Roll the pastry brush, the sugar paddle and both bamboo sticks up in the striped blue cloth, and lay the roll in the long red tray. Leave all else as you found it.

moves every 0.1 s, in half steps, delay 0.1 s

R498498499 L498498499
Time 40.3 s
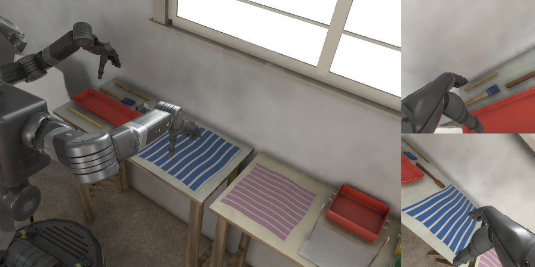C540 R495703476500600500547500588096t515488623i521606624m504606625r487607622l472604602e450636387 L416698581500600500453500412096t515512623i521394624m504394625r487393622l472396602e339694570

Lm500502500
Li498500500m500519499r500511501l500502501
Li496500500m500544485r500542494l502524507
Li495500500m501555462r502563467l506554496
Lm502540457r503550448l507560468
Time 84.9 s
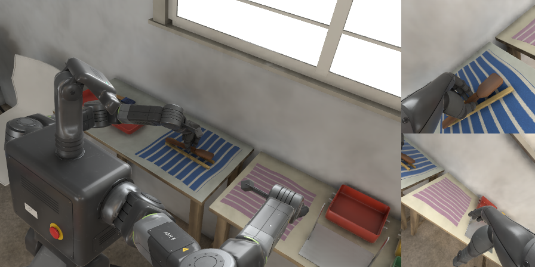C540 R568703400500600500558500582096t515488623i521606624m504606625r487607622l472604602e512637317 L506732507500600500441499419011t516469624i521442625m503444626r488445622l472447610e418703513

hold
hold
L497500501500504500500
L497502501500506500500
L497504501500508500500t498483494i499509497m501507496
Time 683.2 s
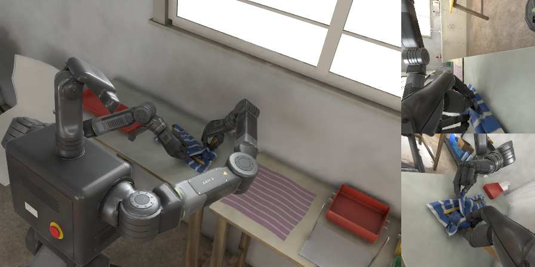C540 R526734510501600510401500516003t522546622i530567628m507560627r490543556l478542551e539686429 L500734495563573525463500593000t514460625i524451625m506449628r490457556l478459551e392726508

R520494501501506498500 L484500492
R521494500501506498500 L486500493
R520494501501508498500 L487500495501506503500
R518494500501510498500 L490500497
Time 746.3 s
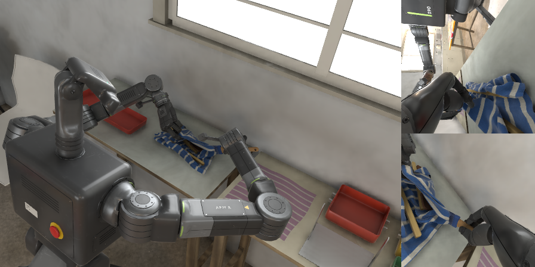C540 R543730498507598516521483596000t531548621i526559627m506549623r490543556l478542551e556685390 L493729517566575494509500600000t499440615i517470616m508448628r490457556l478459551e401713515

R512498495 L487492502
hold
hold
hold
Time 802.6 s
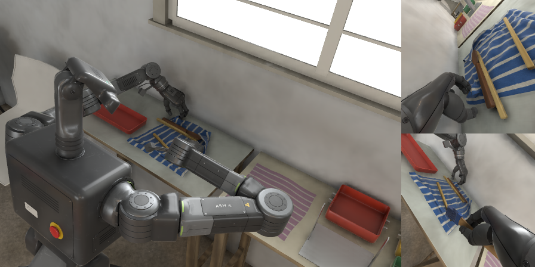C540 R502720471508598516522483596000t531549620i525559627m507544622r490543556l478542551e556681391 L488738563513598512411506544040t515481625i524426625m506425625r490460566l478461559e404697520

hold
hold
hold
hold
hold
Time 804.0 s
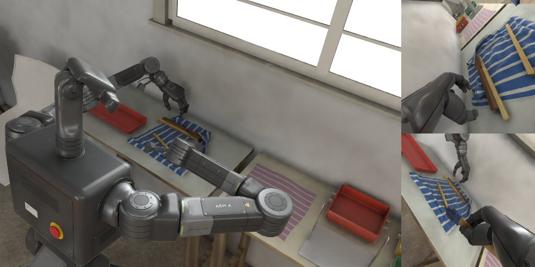C540 R502720471508598516522483596000t530549620i524559627m507544622r490543556l478542551e556682391 L487730562513598512410506544050t515485625i524421625m506421625r490460566l478461559e402694522

L501482473495474502500
L500486470495472502500
L503488470495472502500
L500490470495472502500
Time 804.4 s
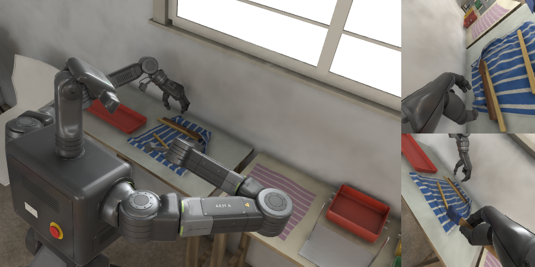C540 R502720471508598516522483596000t530550620i524559627m507544622r490543556l478542551e556682391 L488726557510599511404507528050t515485625i524421625m506420625r490460566l478461559e396695523

L503488470495472502500
L503488470494472503500
L504486471494472503500
L503486472495472502500
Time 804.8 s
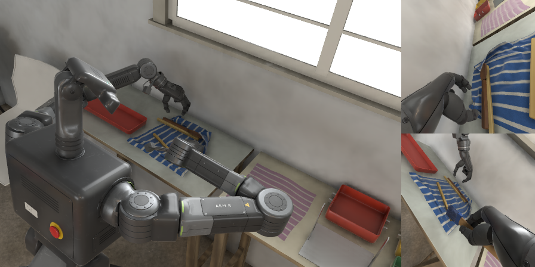C540 R502720471508598516522483596000t530550620i524559627m507544622r490543556l478542551e556682391 L488724552506599509401506509050t515485625i524421625m506420625r490460566l478461559e392695523

L502488471495472502500
L500492470495472502500
L501494469495472502500
L501498469496472500500e496496500
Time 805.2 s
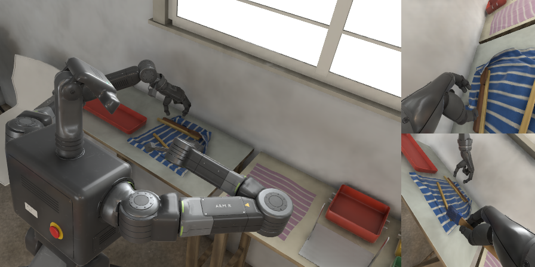C540 R502720471508598516522483596000t530550620i524559627m507544622r490543556l478542551e556682391 L489722546504600506401504489050t515485625i524421625m506420625r490460566l478461559e390695523

L501506469496472500500e497498501
L501510469497472501500
L502514467496472503500
L503512468496472503500
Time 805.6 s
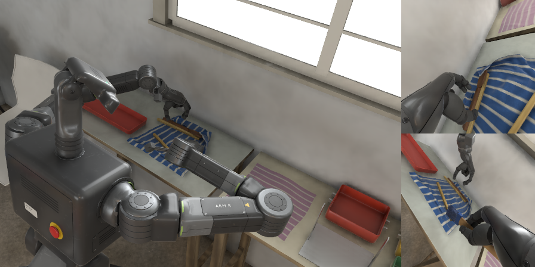C540 R502720470508598516522483596000t530550620i524559627m507544622r490543556l478542551e556682391 L489724540502600504405503470050t515485625i524421625m506420625r490460566l478461559e389695523

L503512470497474501500
L502510471497476501500
L500510475497478501500
L500506479497482501500
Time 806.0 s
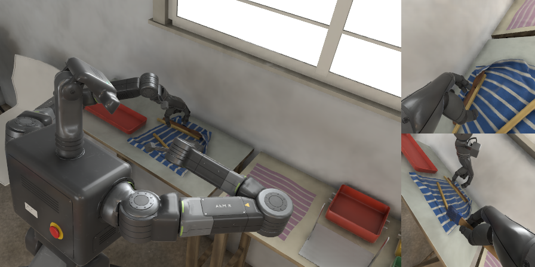C540 R502720470508598516522483596000t530550620i524559627m507544622r490543556l478542551e556682391 L490726534501600502412502453050t515485625i524421625m506420625r490460566l478461559e391697523

L499504486497488501500
L498502490499492502500
hold
hold
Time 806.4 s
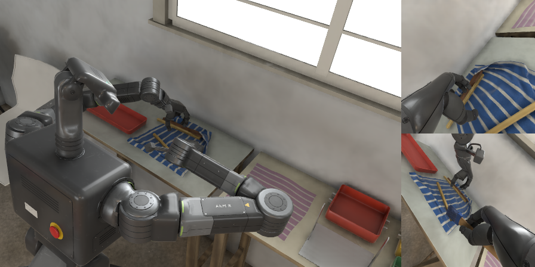C540 R502720470508598516522483596000t530550620i524559627m507544622r490543556l478542551e556682391 L490728531500600500417500445050t515485625i524421625m506420625r490460566l478461559e392698522

hold
hold
hold
hold
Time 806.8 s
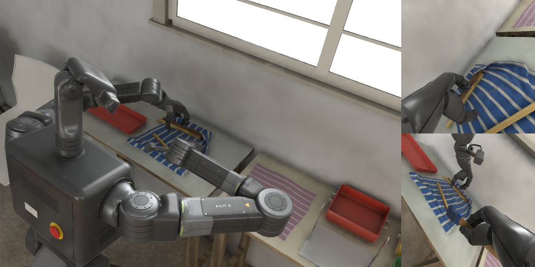C540 R502720470508598516522483596000t530550620i524559627m507544622r490543556l478542551e556682391 L490728531500600500417500444050t515485625i524421625m506420625r490460566l478461559e392698522

L500498500500498500500t500502500i500498500m500498500
L501500503500494500500
L502502508500490500500
L505502512500488500500
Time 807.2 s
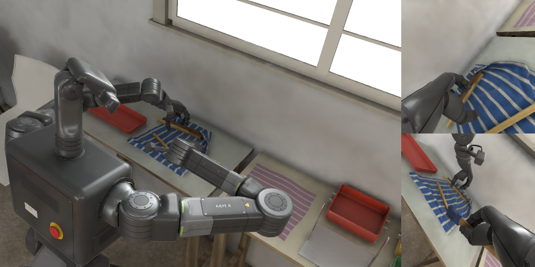C540 R502720470508598516522483596000t530550620i524559627m507544622r490543556l478542551e556682391 L490728531500600500418500443052t515487625i524420625m506419625r490460566l478461559e393698522

L508502515501484498500
L510502519501482498500
L508506523500478500500
L510506524500476500500
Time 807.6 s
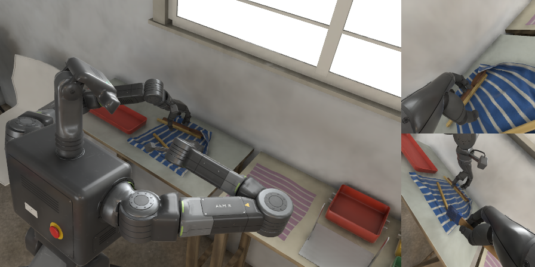C540 R502720470508598516522483596000t530550620i524559627m507544622r490543556l478542551e556682391 L492729535500600500424501435053t515487625i524419625m506419625r490460566l478461559e395698522

L510506524500476500500
L510506524500478500500
L509506525500476500500
L509508525501478498500
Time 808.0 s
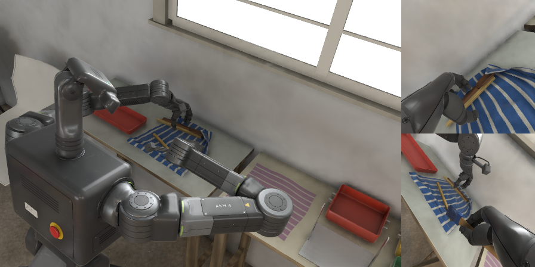C540 R502720470508598516522483596000t530550620i524559627m507544622r490543556l478542551e556682391 L494731540500600500435500424053t515487625i524419625m506419625r490460566l478461559e400698521

L508514520501482498500
L503522511500490500500
L501526503500496500500
L499526502500498500500e499506497
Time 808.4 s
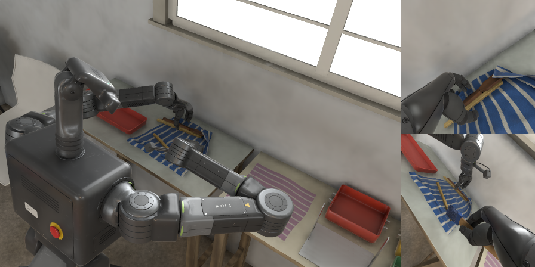C540 R502720470508598516522483596000t530550620i524559627m507544622r490543556l478542551e556682391 L496734544500600500445500416053t515487625i524419625m506419625r490460566l478461559e403700520

Rt489529481 L497520501
L497512501
L496506498
hold
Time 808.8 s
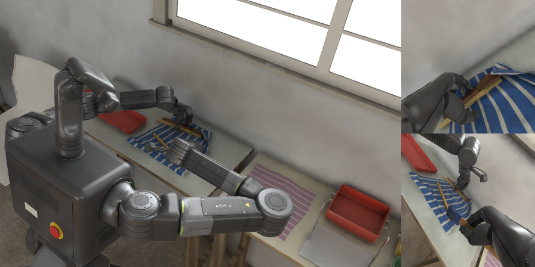C540 R502720470508598516522483596000t530550620i524559627m507544622r490543556l478542551e556681391 L496738544500600500446500416053t515487625i524419625m506419625r490460566l478461559e403701519

hold
hold
Lt500494500i500505500m500505500
hold
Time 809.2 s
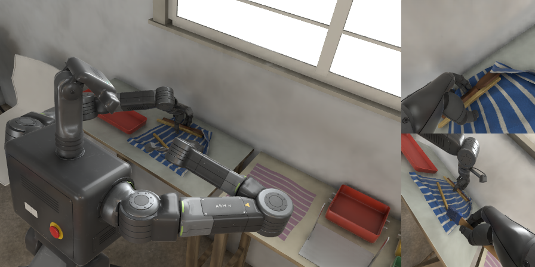C540 R502720470508598516522483596000t530550620i524559627m507544622r490543556l478542551e556681391 L496739544500600500446500416053t515487625i524419625m506419625r490460566l478461559e403701519

Li500505500m500505500
Lt500496500i500505500m500505500
Lt500496500i500505500m500505500
Lt500496500i500504500m500505500
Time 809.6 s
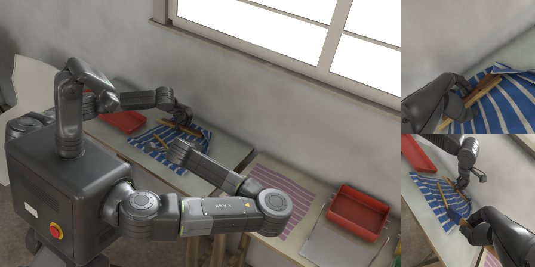C540 R502720470508598516522483596000t530550620i524559627m507544622r490543556l478542551e556681391 L496739544500600500446500416041t515481625i524425625m506425625r490460566l478461559e403701519

Lt500495500i500504500m500505500
Lt500495500i500504500m500505500
Lt500495500i500504500m500505500
Lt500499500i500505500m500505500
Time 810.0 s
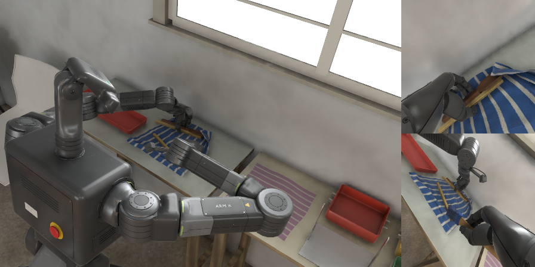C540 R502720470508598516522483596000t530550620i524559627m507544622r490543556l478542551e556681391 L496739544500600500446500416030t515476625i524430625m506431625r490460566l478461559e403701519

Lt500497499i500501500m500501500
Lt500491498i499503499m500503498r500500498
Lt501487497i499504499m500504498r500500497l501500497
hold
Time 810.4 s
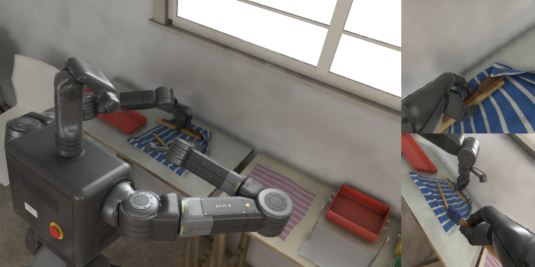C540 R502720470508598516522483596000t530550620i524559627m507544622r490543556l478542551e556681391 L496739544500600500446500416027t515475625i524432625m506434625r490460566l478461559e403701519

Lm500504499r500500497
Lr500500497l501499498
Lr500500497l501499498
Lr500500497l500500498
